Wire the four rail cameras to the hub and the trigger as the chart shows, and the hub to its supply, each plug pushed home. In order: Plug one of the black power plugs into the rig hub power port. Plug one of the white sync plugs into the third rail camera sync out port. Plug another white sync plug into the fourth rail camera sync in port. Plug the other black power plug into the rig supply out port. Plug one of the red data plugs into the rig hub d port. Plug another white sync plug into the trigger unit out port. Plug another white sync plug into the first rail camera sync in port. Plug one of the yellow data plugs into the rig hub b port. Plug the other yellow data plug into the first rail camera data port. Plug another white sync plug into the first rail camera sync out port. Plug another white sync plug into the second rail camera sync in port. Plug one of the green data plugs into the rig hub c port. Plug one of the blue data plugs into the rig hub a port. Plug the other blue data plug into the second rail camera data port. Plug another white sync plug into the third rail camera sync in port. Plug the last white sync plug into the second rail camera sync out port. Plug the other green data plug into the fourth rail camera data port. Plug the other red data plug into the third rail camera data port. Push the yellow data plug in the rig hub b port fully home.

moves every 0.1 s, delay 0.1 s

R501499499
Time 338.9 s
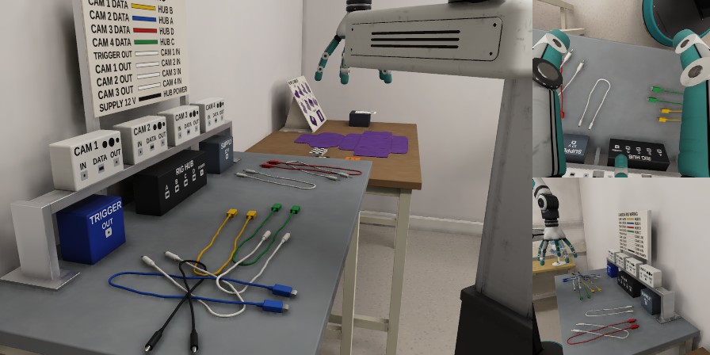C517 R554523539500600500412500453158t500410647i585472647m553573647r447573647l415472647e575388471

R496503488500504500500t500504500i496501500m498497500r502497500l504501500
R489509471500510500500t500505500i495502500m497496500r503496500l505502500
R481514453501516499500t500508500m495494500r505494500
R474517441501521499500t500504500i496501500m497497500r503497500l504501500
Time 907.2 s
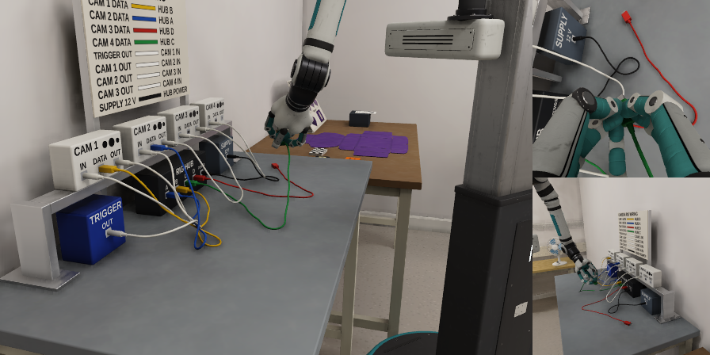C517 R509564545478571567522570433014t500491642i508499641m514510643r485510643l493500640e559425518

B502493500
B502492500
B502492500
B502491500
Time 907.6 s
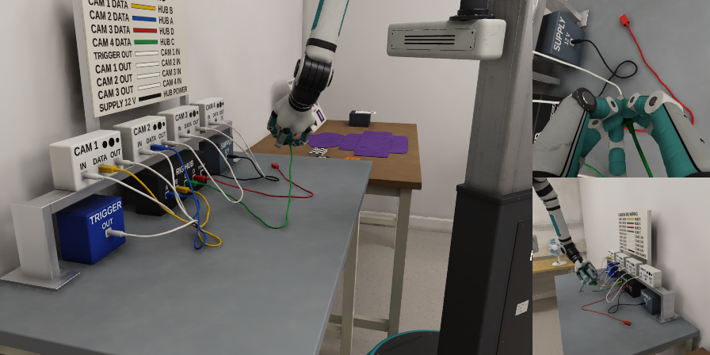C517 R511564547478571567522570432014t500491642i508499641m514510643r485510643l493500640e561425520

B502490500
B503490500
B503490500
B502490500
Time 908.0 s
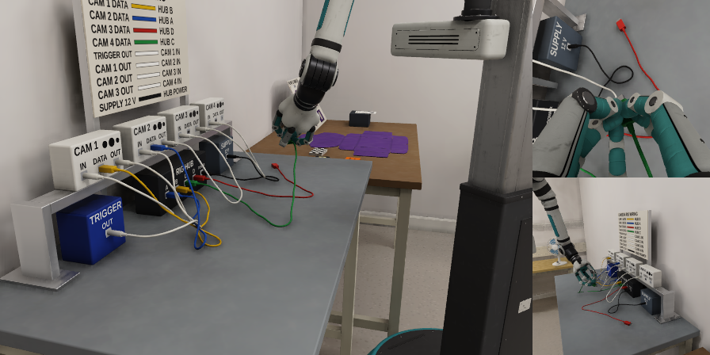C517 R514564549478571567522570433014t500491642i508499641m514510643r485510643l493500640e565425523

B502491500
B502492500
B502493500
B502494500
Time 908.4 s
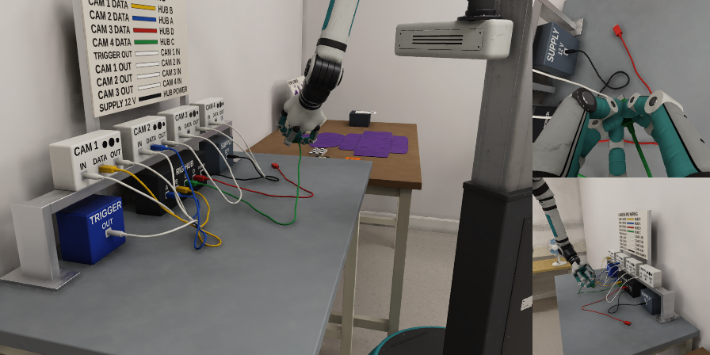C517 R517564552478571567522570432014t500491642i508499641m514510643r485510643l493500640e568425526

B501495500
B501497500
hold
B502494500
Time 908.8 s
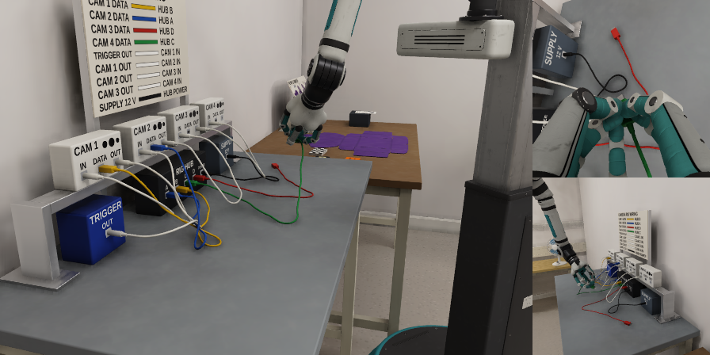C517 R519564554478571567522570432014t500491642i508499641m514510643r485510643l493500640e569425527

B505481500
B509465501
B511454501
B512450500
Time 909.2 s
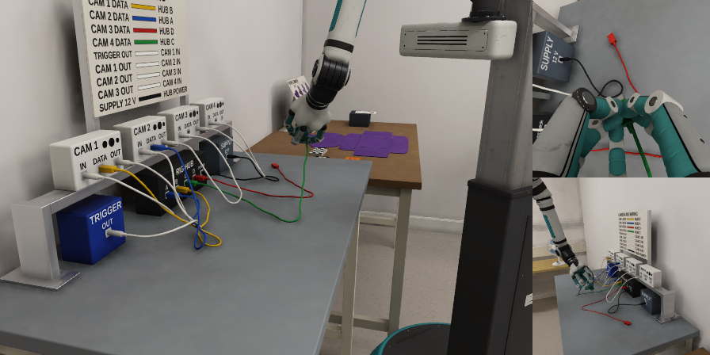C517 R524564558478571567522571433014t500491642i508499641m514510643r485510643l493500640e575425533

B512454500
B509466500
B505482500
hold
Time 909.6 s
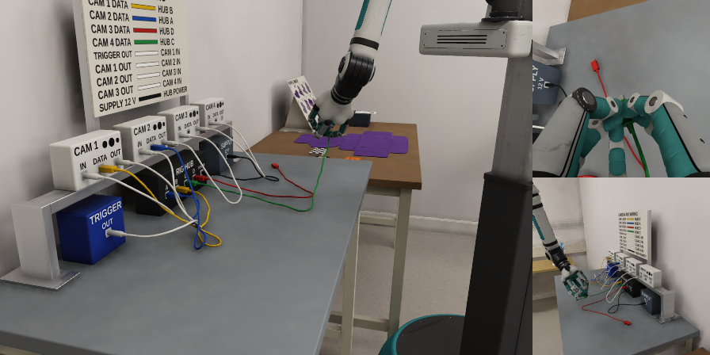C517 R540563573477571566522570432014t500491642i508499641m514510643r485510643l493500640e589425546

hold
hold
hold
hold
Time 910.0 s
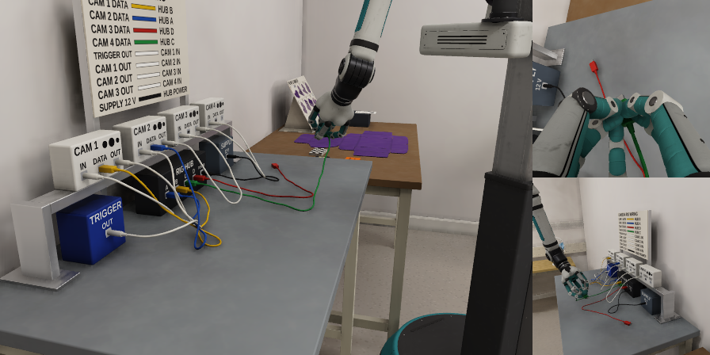C517 R539564572478571567522570433014t500491642i508499640m514510643r485510643l493500640e590425546

hold
hold
hold
hold
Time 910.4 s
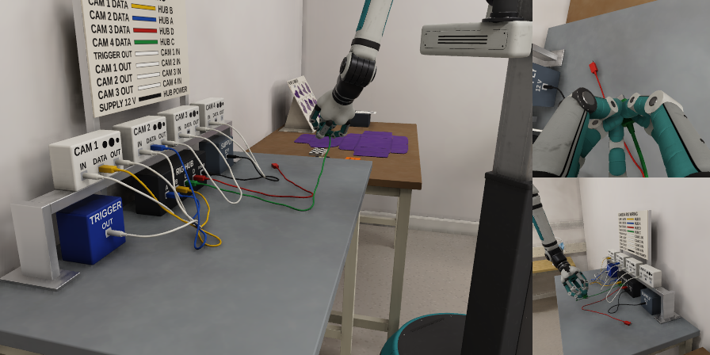C517 R540564573477571567522570432014t500491642i508499641m514510643r485510643l493500640e590425546

hold
hold
hold
R489497506501491500500
R476495513502481501500
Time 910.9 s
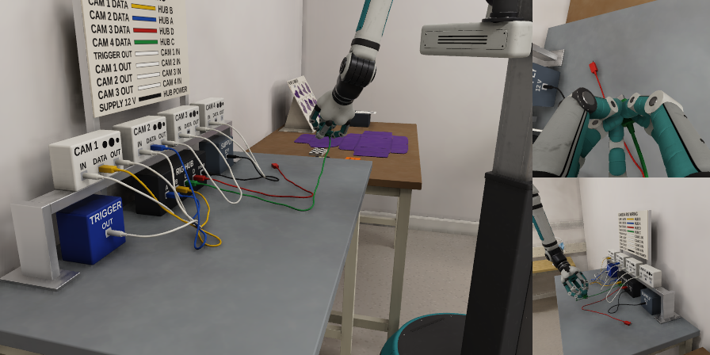C517 R539564573477571566523570433014t500491642i508499640m514510643r485510643l493500640e590425546

R468494517502474502500
R463493519502471502500
R459492520502470502500
R455492520502471503500
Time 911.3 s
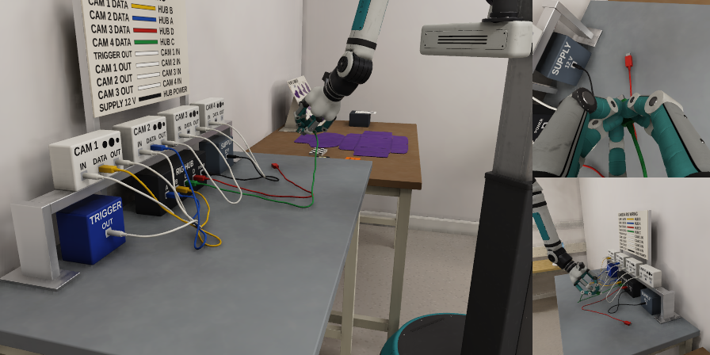C517 R524561580452568555545573449014t500491642i508499640m514510643r485510643l494500640e589423554

R451492520502472504500
R446493520502475504500
R444494519502479504500
R446496517501483504500
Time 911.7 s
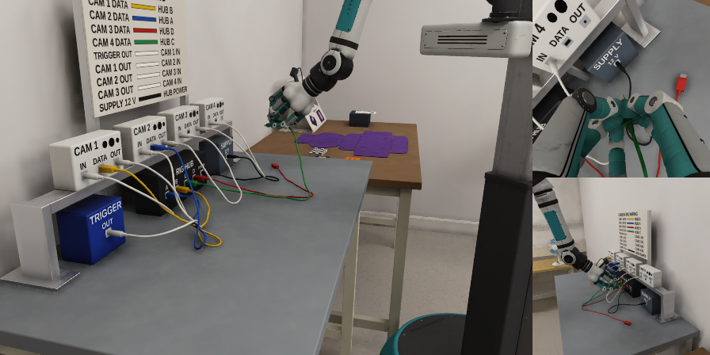C517 R501558588432564535557577471014t500491642i507499640m514510643r485510643l494500640e585424568

R451498514501487504500m488492492
R456500512500491503500
R465500509500495502500
R476500507
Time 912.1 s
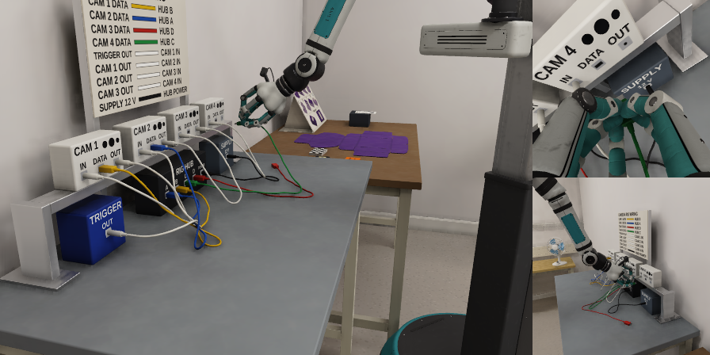C517 R480559593424561524558579481014t500491642i507499640m514510643r485510643l494500640e581432577

R486499504500499501500
R492497503
R496497502
hold
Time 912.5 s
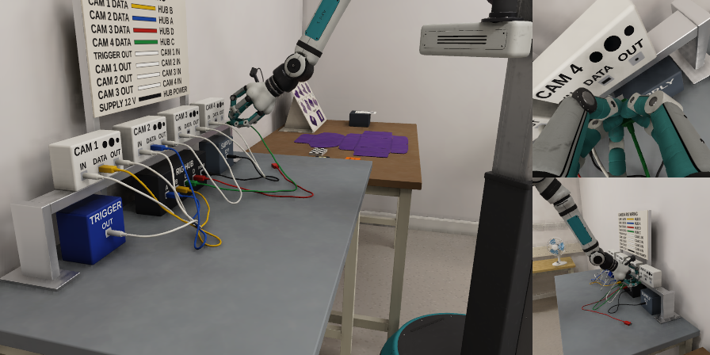C517 R474559595424561523558580482014t500491642i507499640m514510643r485510643l494500640e579436579

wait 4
R502498499
R502498498
hold
hold
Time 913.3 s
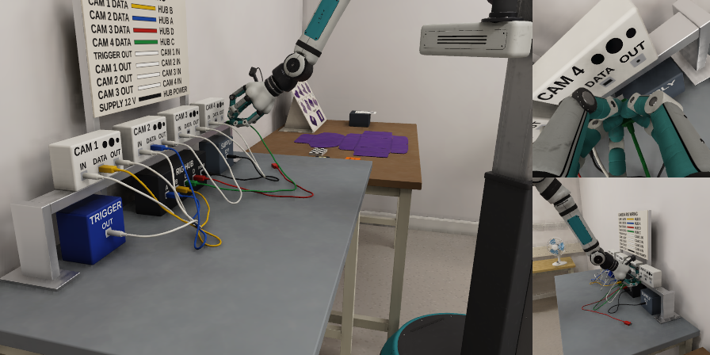C517 R474558595424560523558580482014t500491642i507499640m514510643r485510643l494500640e579436579

R502499500
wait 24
R497496500501500503500
R493494500502500505500
R492495500502500505500
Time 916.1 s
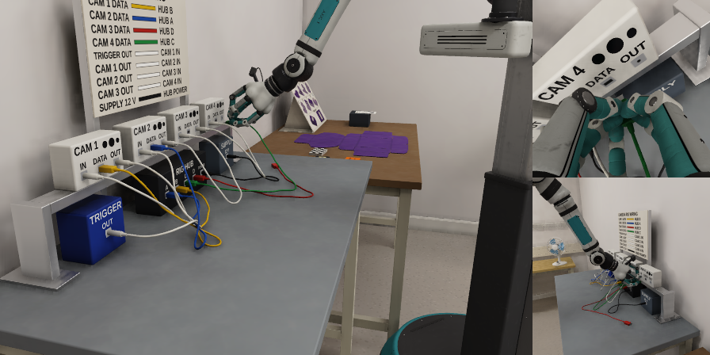C517 R473558595423559523556581482014t500491642i507499640m514510643r485510643l494500640e579437579

R493496501501500505500
R496498502
R499499502
R500498500
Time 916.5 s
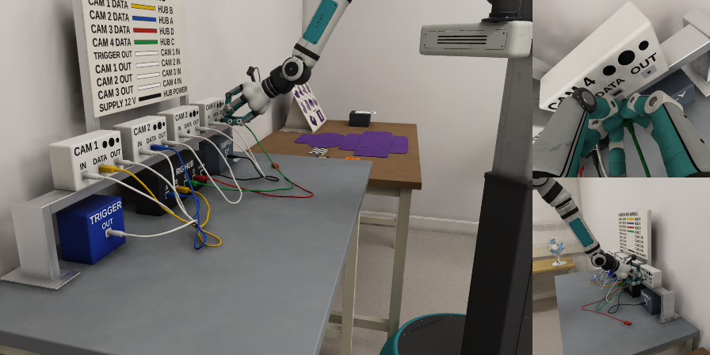C517 R469557595419554524551584484014t500491642i507499640m514510643r485510643l494500640e578439579

hold
hold
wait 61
R501499499
R500500499
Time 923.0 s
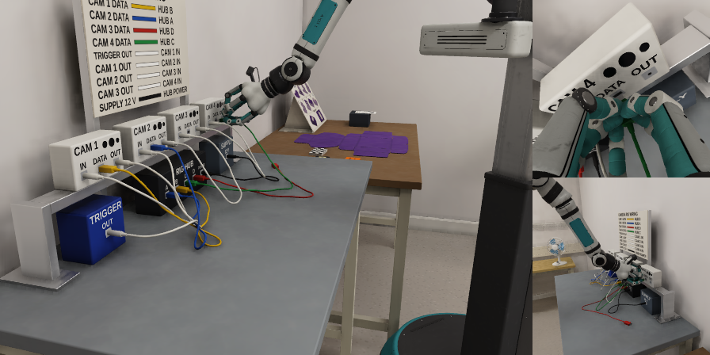C517 R469557596419554524551584484014t500491642i507499640m514510643r485510643l494500640e578439579

R500500499
R500499500
hold
hold
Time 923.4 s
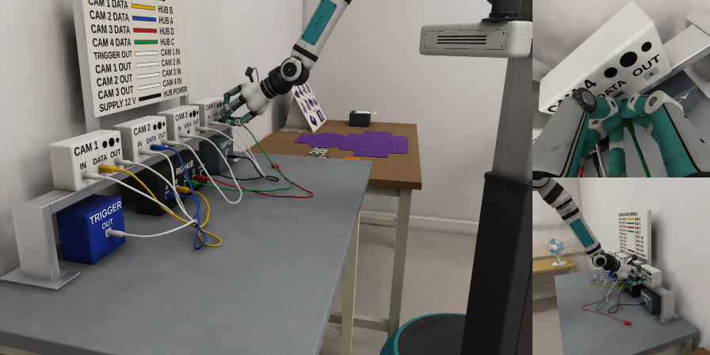C517 R468557595419554524551584484014t500491642i507499640m514510643r485510643l494500640e578440579

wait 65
R501498499
R500498499
hold
R499499500
R498498500
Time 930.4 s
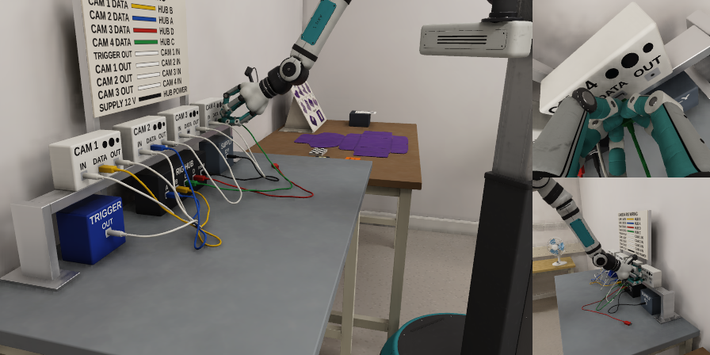C517 R468557595419554524551584484014t500491642i507499640m514510643r485510643l494500640e578440579

R499498501
hold
hold
hold
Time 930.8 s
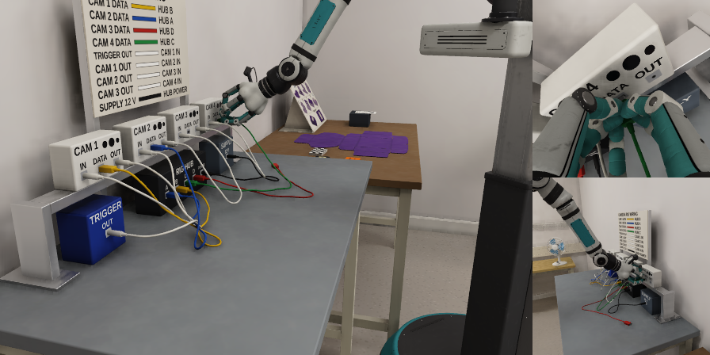C517 R467557595419554524551584484014t500491642i507499640m514510643r485510643l494500640e578440579

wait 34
R499499500
R498499500
R498500501
R497500501
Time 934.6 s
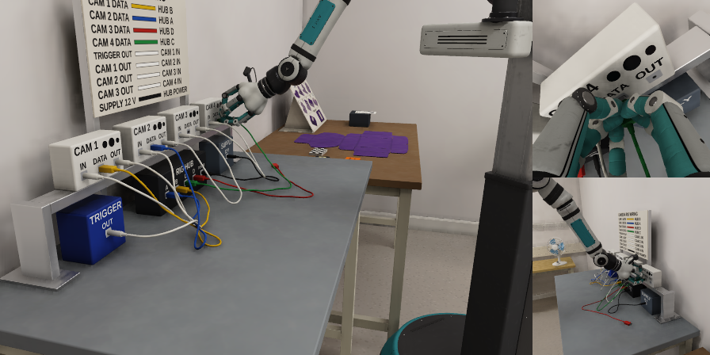C517 R467557595419554524552584484014t500491642i507499640m514510643r485510643l494500640e578441579

R496499502i490501494
R495499502m489491492r513491492
R496497502t500502498i495500497m491494495r511494495l504499498
R498496501t500494503i505497503m496500501r506501501l494496504
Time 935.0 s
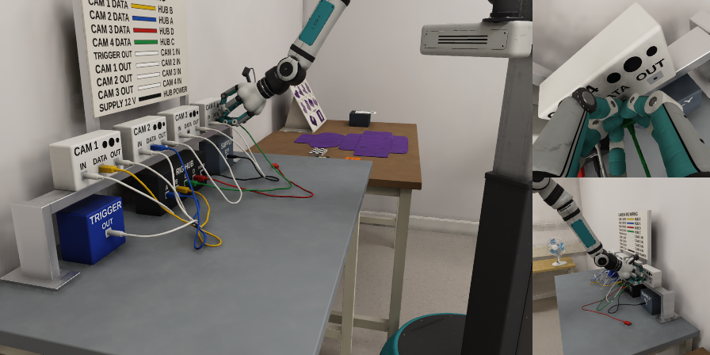C517 R466557596420554524552584484014t500491642i507499640m514510643r485510643l494500640e578442579

R499496501500500500500t500486505i515494506m502508504r501509504l484493507
R501497500500500499500t500490504i512495506m500506504r503507503l487494506
R504499499499500497500t500491502i512496504m501508503r499508502l488496504
R507500498498499495500t500489501i509496501m502510501r498510501l490497501
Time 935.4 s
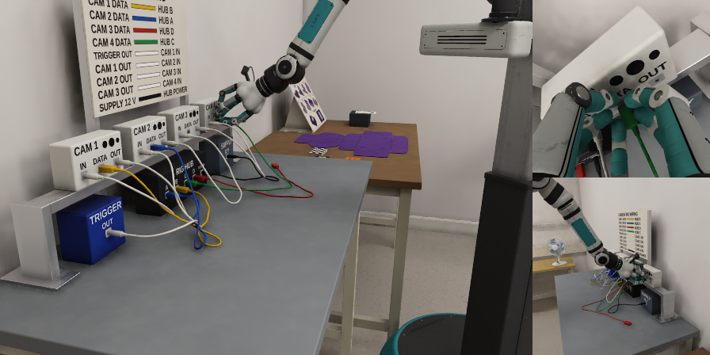C517 R466557596420555524553583484027t500481646i519494646m517516647r485516647l481494646e578441579

R508502499498499493500t500488501i507497500m501511500r498511500
R508502499498500492500i505498500m500510500r498508500l495498500
R507502498498500493500t500498500m500502499r499501499
R506501498498500494500t500501500m500498500r500497500
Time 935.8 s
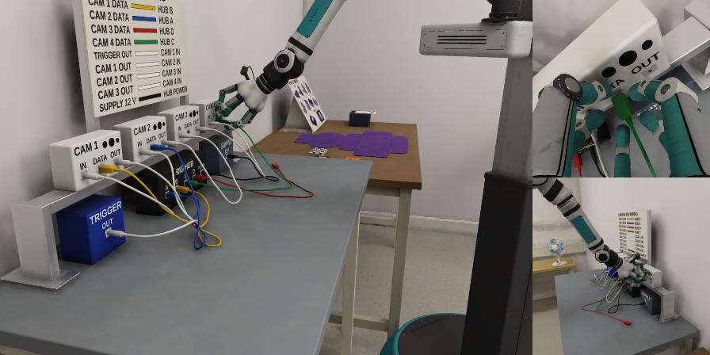C517 R468558595426564522561577481047t500469647i527491647m517527647r483527647l473491646e579438580

Rt500502500
Rm500498500
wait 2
R503500499t500503500i497501500m497496500r502497500l503501500
R504502499t500507500i493502500m495494500r504494500l507502500
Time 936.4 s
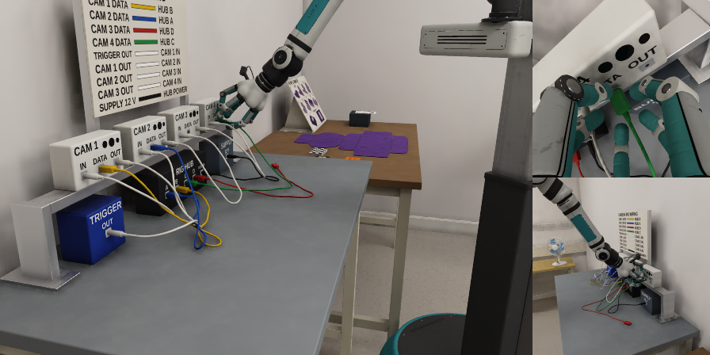C517 R469559595429567521564574480043t500471647i527491647m517524647r483524647l473491647e579437580

Rt500510500i490503500m494491500r506491500l510503500
R501499500t500511500i489504500m493491500r507490500l511504500
R500499501t500505500i495502500m496495500r504495500l505502500
R499499501t500505499i495502499m497496499r503496499l505502499
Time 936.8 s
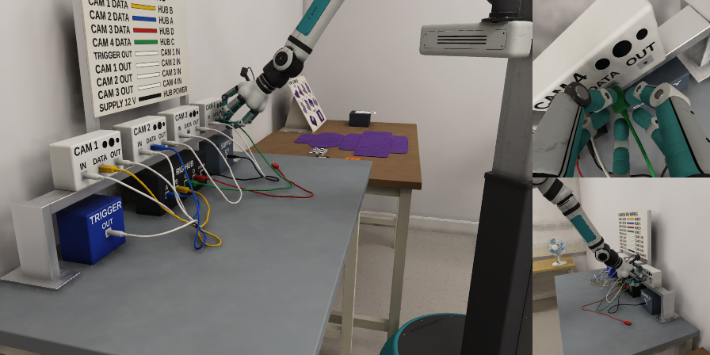C517 R470559595429567521564574480024t500481647i519494647m512516647r489516647l481494647e579438580

R497497501t500504498i494502497m496495497r504495497l506502497
R496495502t500506497i491503495m495492495r505492495l509503495
R494494503i492502496r505492495l508502496
R492494504
